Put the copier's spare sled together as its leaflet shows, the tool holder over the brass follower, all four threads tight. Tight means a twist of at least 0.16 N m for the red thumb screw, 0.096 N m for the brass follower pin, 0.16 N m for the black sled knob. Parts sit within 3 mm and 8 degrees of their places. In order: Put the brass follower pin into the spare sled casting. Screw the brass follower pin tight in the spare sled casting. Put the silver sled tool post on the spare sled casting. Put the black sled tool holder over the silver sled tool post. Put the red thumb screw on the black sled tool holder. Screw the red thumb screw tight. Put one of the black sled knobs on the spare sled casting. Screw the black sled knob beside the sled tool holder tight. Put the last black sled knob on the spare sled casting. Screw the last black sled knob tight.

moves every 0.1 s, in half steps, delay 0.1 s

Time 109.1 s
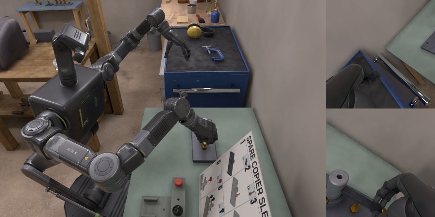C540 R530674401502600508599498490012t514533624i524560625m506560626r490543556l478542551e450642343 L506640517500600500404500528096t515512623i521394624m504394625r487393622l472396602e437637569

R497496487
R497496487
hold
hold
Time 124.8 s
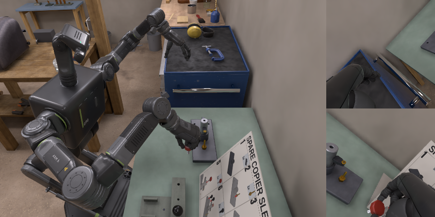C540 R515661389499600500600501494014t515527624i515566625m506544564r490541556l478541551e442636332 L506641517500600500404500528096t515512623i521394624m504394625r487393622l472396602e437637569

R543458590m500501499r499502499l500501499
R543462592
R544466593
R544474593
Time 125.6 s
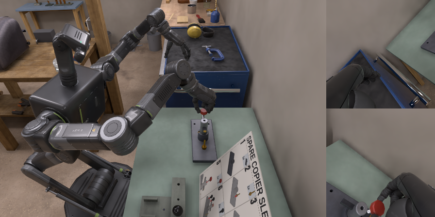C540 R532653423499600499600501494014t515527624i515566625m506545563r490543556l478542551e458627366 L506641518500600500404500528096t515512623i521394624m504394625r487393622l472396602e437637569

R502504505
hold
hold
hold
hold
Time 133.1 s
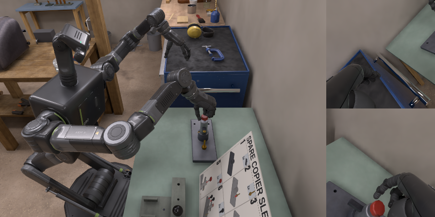C540 R532662424501600500600499494013t499527624i532565626m506545569r490542562l479541555e458632365 L506640517500600500404500528096t515512623i521394624m504394625r487393622l472396602e437637569

Rt510515499i493486497
Rt511514498i491486496
Rt513509499i493489496
Ri493490496
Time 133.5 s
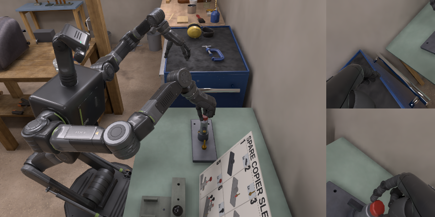C540 R532662424501600500600499494003t500534624i530559625m506545569r490542562l479541555e458632365 L506640517500600500404500528096t515512623i521394624m504394625r487393622l472396602e437637569

Rt514509498i493490495
Rt514511497i492490495
Rt514512496i492489495
Rt514513495i493488495
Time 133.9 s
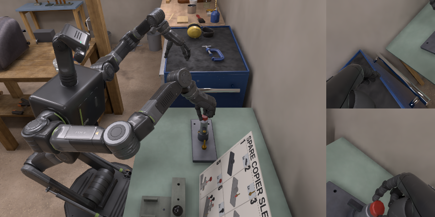C540 R532662424501600500600499494010t505529625i525563625m506545569r490542562l479541555e458632365 L506641517500600500404500528096t515512623i521394624m504394625r487393622l472396602e437637569

R496498498t513515495i494486495
Rt512516495
Rt509517495
Rt503499499i499502500
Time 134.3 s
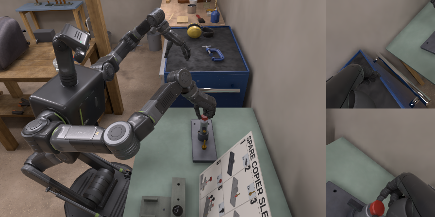C540 R532663424501600500600499494014t516526624i515565625m506545569r490542562l479541555e458632364 L506640517500600500404500528096t515512623i521394624m504394625r487393622l472396602e437637569

Rt500496499i499505500
Rt498496500i500505500
Rt492498500i506503500
Rt485502500i513498500
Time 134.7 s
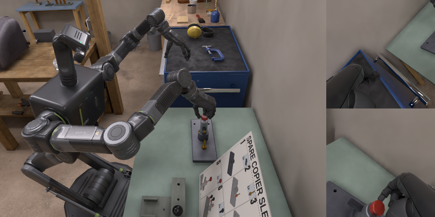C540 R532663424501600500600499494020t516523624i515570625m506545569r490542562l479541555e458632364 L506640517500600500404500528096t515512623i521394624m504394625r487393622l472396602e437637569

Rt483507500i517493500
Rt487509500i512491500
Rt497511500i503490499
Rt507513499i495487497
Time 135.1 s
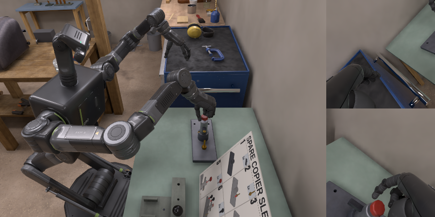C540 R532663424501600500600499494010t498529624i533563626m506545569r490542562l479541555e458632364 L506640517500600500404500528096t515512623i521394624m504394625r487393622l472396602e437637569

Rt512515498i492485495
Rt513509499i493489496
hold
Rt513509498i492490496
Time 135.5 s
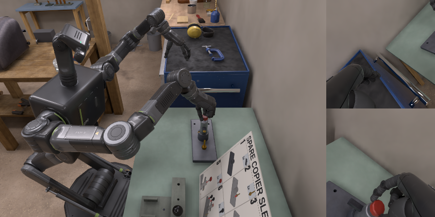C540 R532663424501600500600499494004t501533624i530559625m506545569r490542562l479541555e458632364 L506640517500600500404500528096t515512623i521394624m504394625r487393622l472396602e437637569

Rt513510497
Rt514511496i492489495
Rt514512496i492488495
Rt514514496i493488495
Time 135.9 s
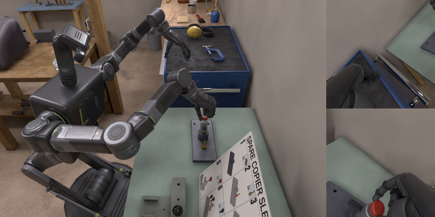C540 R532663424501600500600499494010t506529624i524563625m506545569r490542562l479541555e458632364 L506641517500600500404500528096t515512623i521394624m504394625r487393622l472396602e437637569

Rt513516495i495486495
hold
Rt505500499i497501500
Rt503497499i498504500
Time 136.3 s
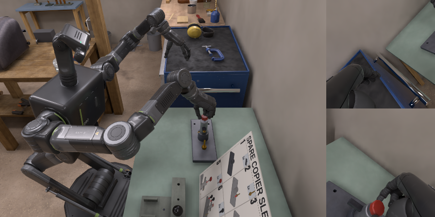C540 R532663424501600500600499494014t515526624i516566625m506545569r490542562l479541555e458632364 L506640517500600500404500528096t515512623i521394624m504394625r487393622l472396602e437637569

Rt502496500i499505500
Rt496497500i503503500
Rt488500500i510500500
Rt483505500i516495500
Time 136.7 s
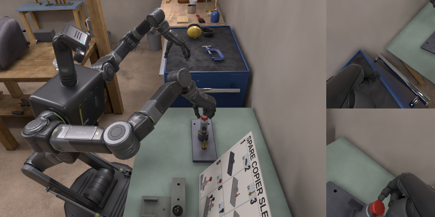C540 R532662424501600500600499494020t515522624i517570625m506545569r490542562l479541555e458632364 L506640518500600500404500528096t515512623i521394624m504394625r487393622l472396602e437637569

Rt484508500i515492500
Rt492510500i507491499
Rt503512499i498488498
Rt511515498i492485496
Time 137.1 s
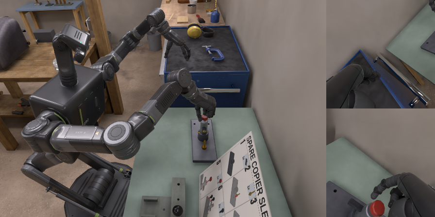C540 R532663424501600500600499494007t498531624i532562625m506545569r490542562l479541555e458632364 L506640517500600500404500528096t515512623i521394624m504394625r487393622l472396602e437637569

Rt514510499
Ri493490496
Rt513509499i493490496
Rt513510497i492490495
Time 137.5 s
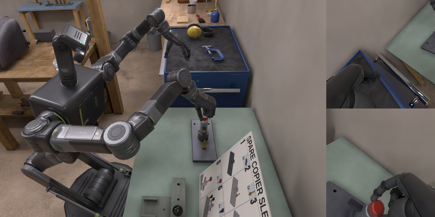C540 R532662424501600500600499494005t502532624i529560625m506545569r490542562l479541555e458632364 L506640517500600500404500528096t515512623i521394624m504394625r487393622l472396602e437637569

Rt513511497i492489495
Rt514512496i492488495
Rt514514495i493487495
Rt513515495i495486495
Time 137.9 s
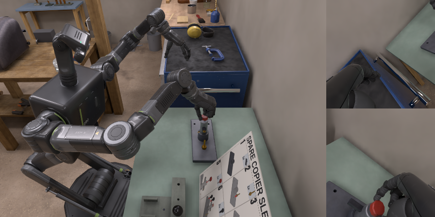C540 R532663424501600500600499494012t508528624i522564625m506545569r490542562l479541555e458632364 L506641517500600500404500528096t515512623i521394624m504394625r487393622l472396602e437637569

Rt511516495i497485496
Rt505500499i497501500
Rt503498500i498503500
Rt502496500i499505500
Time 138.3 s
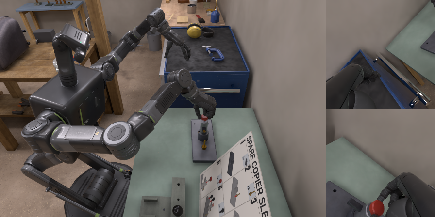C540 R532663424501600500600499494015t516526624i515567626m506545569r490542562l479541555e458632364 L506640517500600500404500528096t515512623i521394624m504394625r487393622l472396602e437637569

R498498499t499497500i501504500
Rt491498500i507501500
Rt484503500i514497500
Rt482507500i516492500
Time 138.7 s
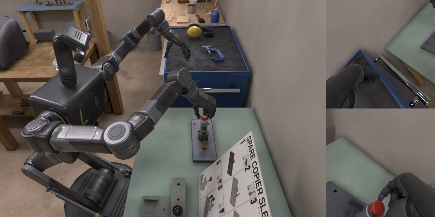C540 R532663424501600500600499494020t512522624i519570626m506545569r490542562l479541555e458632365 L506640517500600500404500528096t515512623i521394624m504394625r487393622l472396602e437637569

Rt489509499i511491499
Rt499511499i501489498
Rt509514499i494487497
Rt512515499i492486496
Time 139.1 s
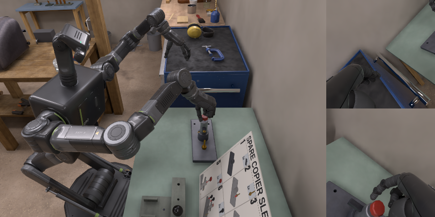C540 R532663424501600500600499494005t499532624i531559625m506545569r490542562l479541555e458632364 L506640517500600500404500528096t515512623i521394624m504394625r487393622l472396602e437637569

Rt513510500i493489497
Rt513509499i493490496
Rt513509498
Rt514510497i493489495
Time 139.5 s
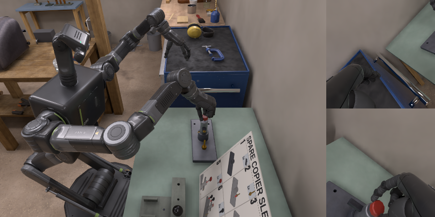C540 R532662424501600500600499494006t502532625i529561626m506545569r490542562l479541555e458632364 L506640517500600500404500528096t515512623i521394624m504394625r487393622l472396602e437637569

Rt514512496i492489495
Rt515513496i492488495
Rt514515495i493487495
Rt512516495i495486495
